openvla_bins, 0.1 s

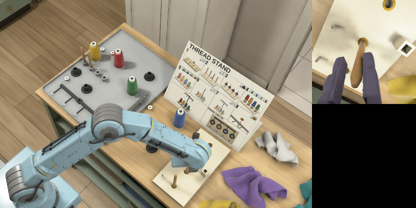R 132 232 1474, -4 32 95, 100 -4 6, 24. Base. Camera 1464, 2 -54 -84

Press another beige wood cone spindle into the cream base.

130 125 124 128 128 128 84 128 128 128
